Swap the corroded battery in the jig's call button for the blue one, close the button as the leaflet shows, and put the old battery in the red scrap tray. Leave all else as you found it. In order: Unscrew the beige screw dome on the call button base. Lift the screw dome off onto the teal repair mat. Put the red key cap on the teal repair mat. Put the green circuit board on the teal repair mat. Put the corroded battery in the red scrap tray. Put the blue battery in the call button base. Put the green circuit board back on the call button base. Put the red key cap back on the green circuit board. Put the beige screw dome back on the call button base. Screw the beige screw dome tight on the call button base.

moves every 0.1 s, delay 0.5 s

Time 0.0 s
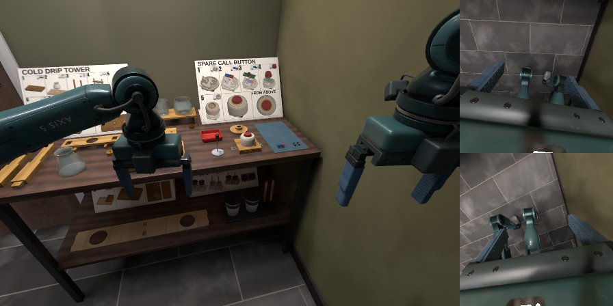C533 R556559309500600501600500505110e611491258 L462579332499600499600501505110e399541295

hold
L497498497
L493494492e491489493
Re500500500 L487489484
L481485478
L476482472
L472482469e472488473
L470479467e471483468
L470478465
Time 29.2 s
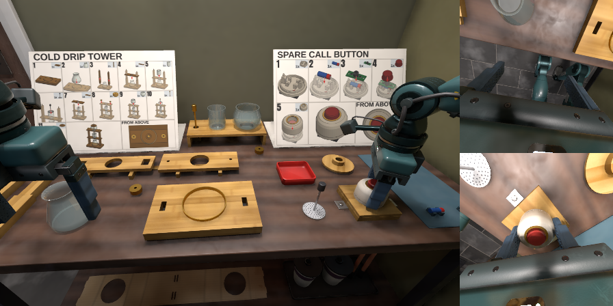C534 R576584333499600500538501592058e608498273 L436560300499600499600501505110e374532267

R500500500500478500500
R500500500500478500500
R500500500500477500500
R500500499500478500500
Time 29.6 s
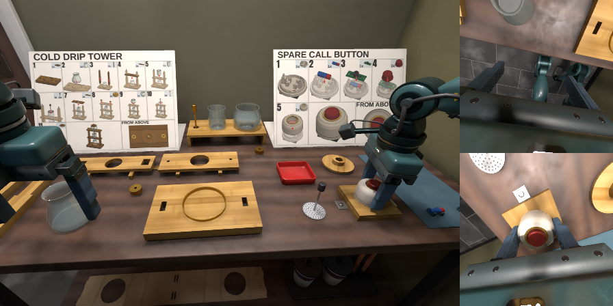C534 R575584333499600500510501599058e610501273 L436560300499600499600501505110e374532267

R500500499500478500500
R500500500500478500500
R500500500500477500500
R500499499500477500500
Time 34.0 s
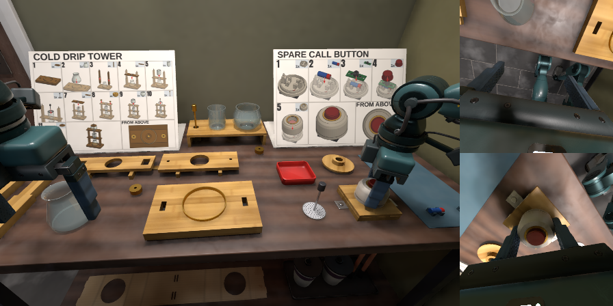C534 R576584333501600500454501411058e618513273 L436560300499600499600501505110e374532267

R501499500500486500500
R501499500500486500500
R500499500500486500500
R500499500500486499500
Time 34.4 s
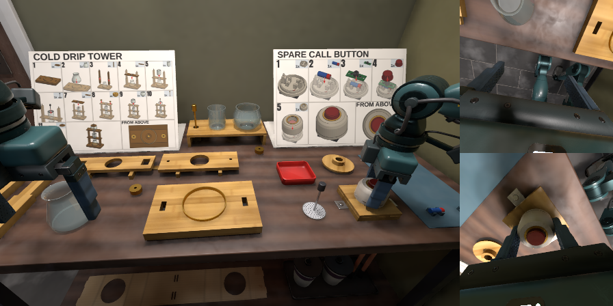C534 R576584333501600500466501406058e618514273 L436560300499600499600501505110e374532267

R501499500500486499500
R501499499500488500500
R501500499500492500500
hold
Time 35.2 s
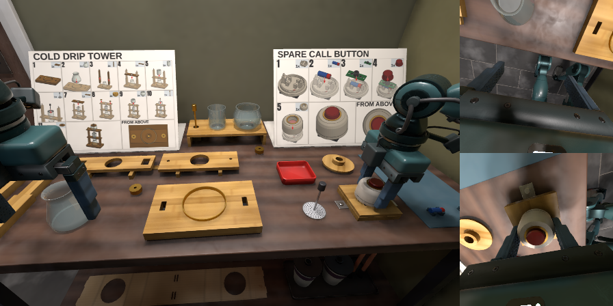C534 R576583333500600501503501400058e619515272 L436560300499600499600501505110e374532267

R501500500500492500500
R501500500500487500500
R500500500500484500500
R500500500500482500500
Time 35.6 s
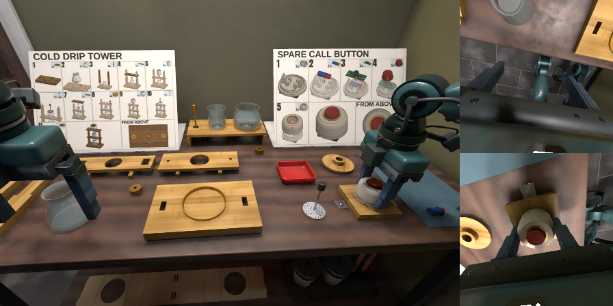C534 R576583333501600500504500400058e618515273 L436560300499600499600501505110e374532267

R500500500500481500500
R500500500500481500500e502505500
R500500500500482500500
R500499500500482500500
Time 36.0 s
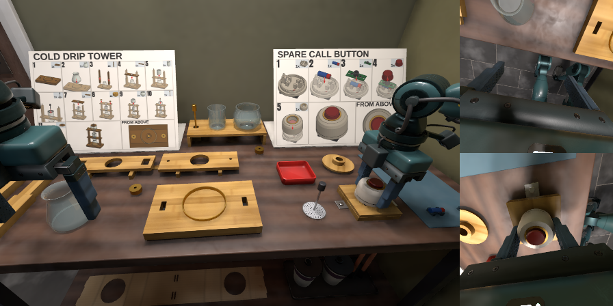C534 R576583334500600500521500402058e619515273 L436560300499600499600501505110e374532267

R500499501501481500500
R501500501501482500500
R501500500500482500500
R501500500500482499500
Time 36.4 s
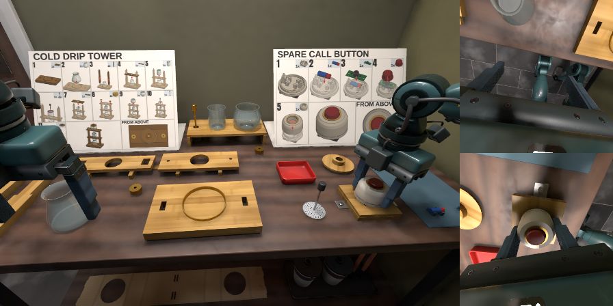C534 R576583334500600500547500412058e619517273 L436560300499600499600501505110e374532267

R501500500500482499500
R500500500500482500500
R500500500500481500500
R500500500500481500500
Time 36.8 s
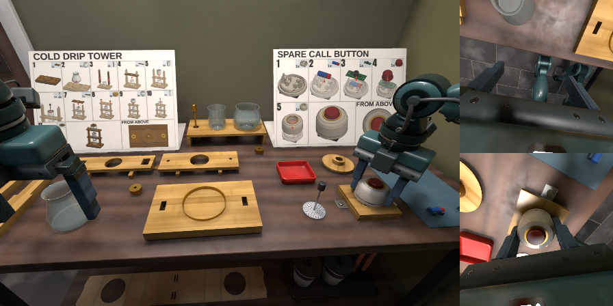C534 R576583334500600501569501428058e619517273 L436560300499600499600501505110e374532267

R500500500500482500500e499496500
R500500500500486500500
R500500500500490500500
R500500500500494500500
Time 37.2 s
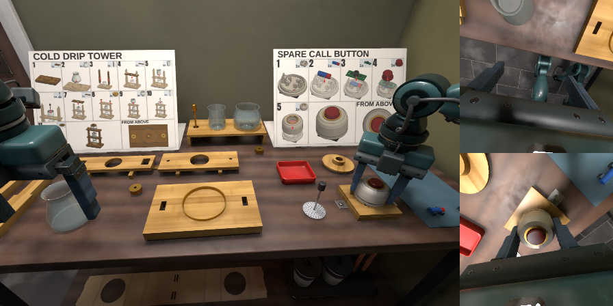C534 R576583334500600501586500449058e619517273 L436560300499600499600501505110e374532267

hold
hold
R500500501500497500500
R500500501500492500500
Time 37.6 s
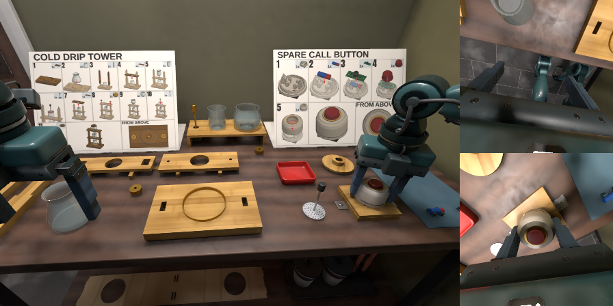C534 R576584334500600500595500468058e619517273 L436561300499600499600501505110e374532267

R500500501501487500500
R500500500501483500500
R501500500500481500500
R500499500500481500500
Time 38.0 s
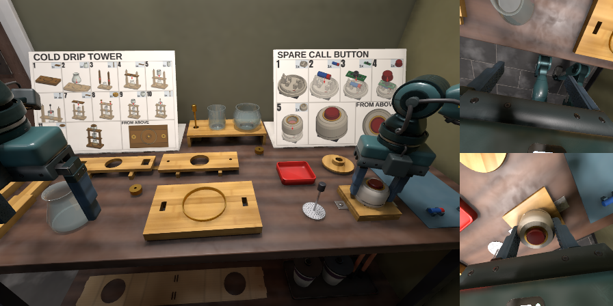C534 R576583334500600500596501472058e619517273 L436561300499600499600501505110e374532267

R500499500500481500500
R500499500500481500500
R500500501500481500500
R500500501500482500500
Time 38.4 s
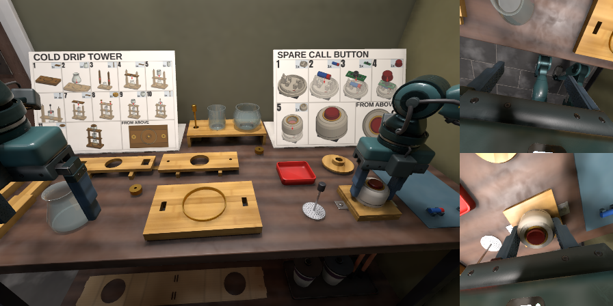C534 R576584334499600501600501494058e619517273 L436561300499600499600501505110e374532267

R500500500501485500500
R500500500501489500500
hold
R500500501500498500500
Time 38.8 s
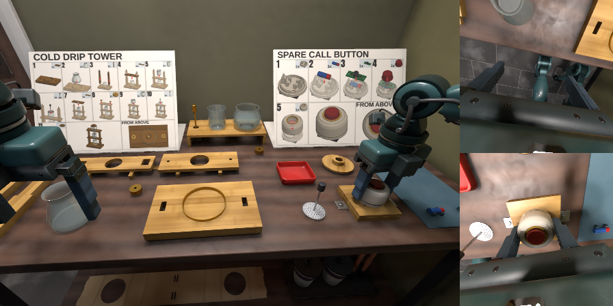C534 R576583334499600500598501522058e619518273 L436561300499600499600501505110e374532267

hold
R500500500
hold
hold
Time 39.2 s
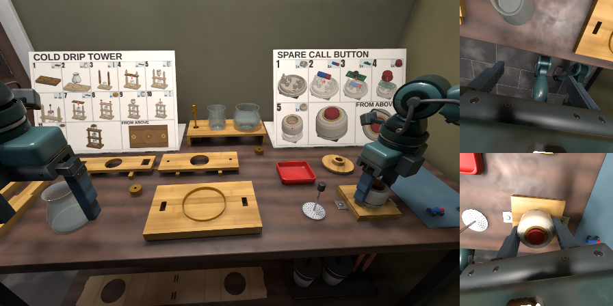C534 R576583334499600501593501538058e619518273 L436561300499600499600501505110e374532267

R500501500500500500514
hold
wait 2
R500500500500502500500
R500500500500510500500e500502501
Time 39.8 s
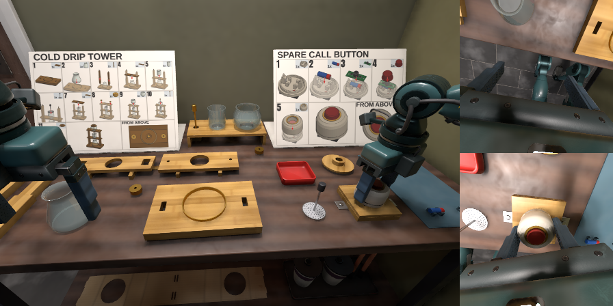C534 R576583334499600501592501538058e619518273 L436561300499600499600501505110e374532267

R500500500500521500500
R501500500500535500500
R500500500500545500500
R500500500500550500500e498497500
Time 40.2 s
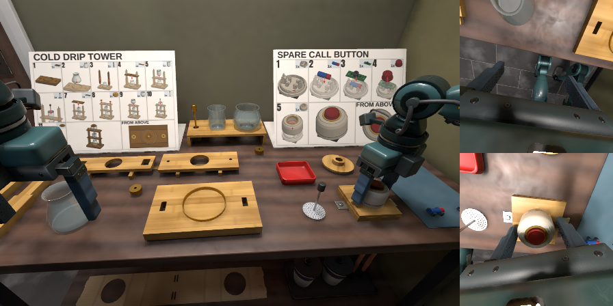C534 R576584334499600501592501538072e619518273 L436561300499600499600501505110e374532267

R500500500500551500500
R500500500500552500500
R500499500500551500500
R500500500500551500500e499496501
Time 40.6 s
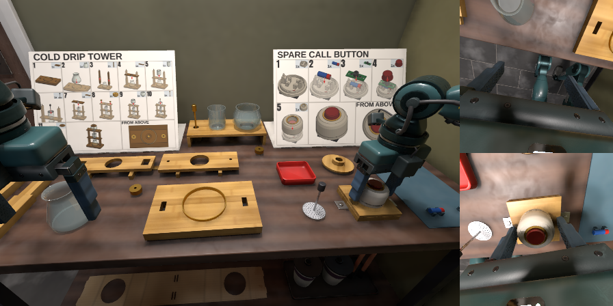C534 R576584334500600501600500501072e619517273 L436561300499600499600501505110e374532267

R500500500500550500500
R500500500500551500500
R500500500500551500500
R500500500500551500500e497496499
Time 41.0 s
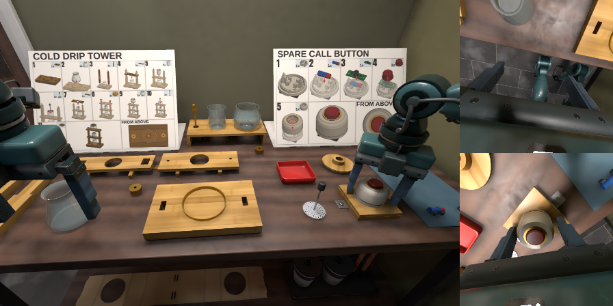C534 R576583334500600501574500433072e618514273 L436560300499600499600501505110e374532267

R500501500500551500500
R500500500500552500500
R500499500500551500500
R500500500500551500500e498493499
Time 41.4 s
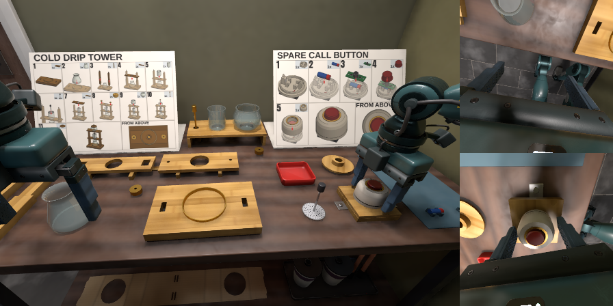C534 R577583335501600500511500401072e618512274 L436560300499600499600501506110e375531265

R500501500500551500500
R500500500500551500500
R500500500500551500500
R500500500500551500500e495492499
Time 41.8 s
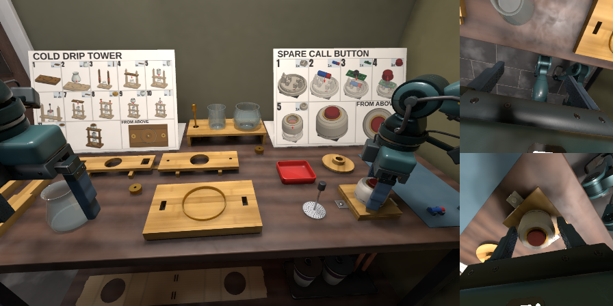C534 R576583333501600500439500421072e615509273 L436560300499600499600501505110e374532267

R500500500500551500500
R500500500500551500500
R500500500500551499500
R500500500500551499500e491489501
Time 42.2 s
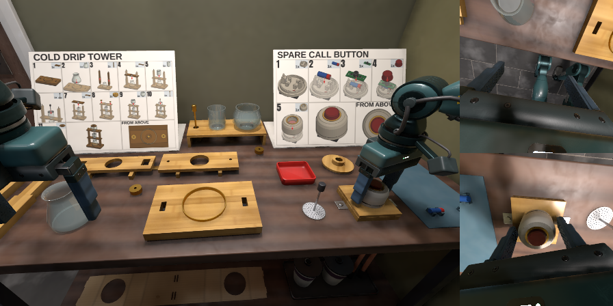C534 R576584333500600499402500482072e613506273 L435561300499600499600501505110e374532267

R499499500500550500500
R500499500500551500500e499498499
R500500499500551500500e501500500
R500501499500550500500e502502500
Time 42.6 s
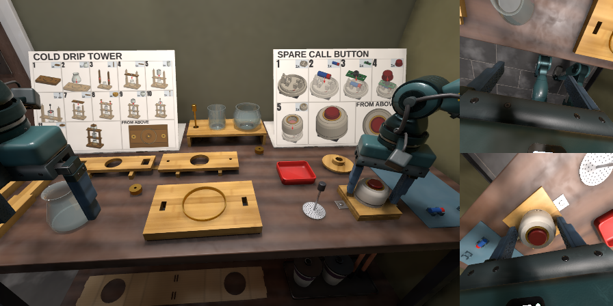C534 R576584333500600499416500554072e610501272 L436560300499600499600501505110e374532267

R500500500500549500500
R500500500500541500500
R500499500500529500500
R500500500500516500500
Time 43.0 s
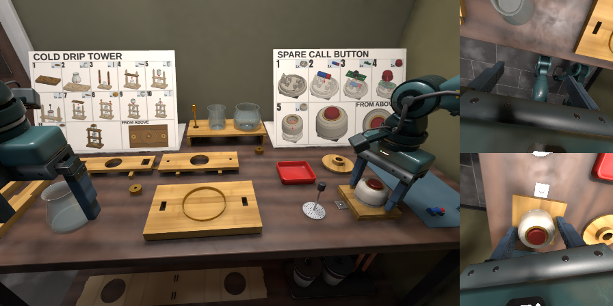C534 R575583333500600500475500597072e609499272 L435560300499600499600501505110e374532267

hold
R500500500500501500500
R500500500
R500500500500500500496
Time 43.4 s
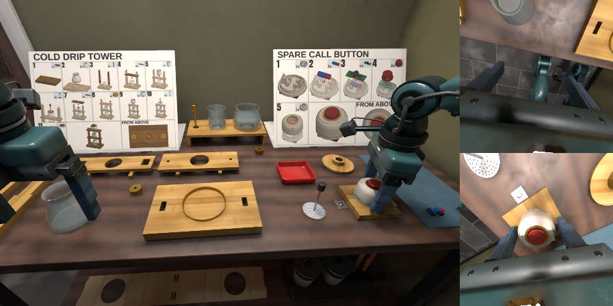C534 R575584333499600500538500592072e607497272 L436560300499600499600501505110e374532267

hold
R499500501500500500460
R499500501500500500460
R499500500500500500460
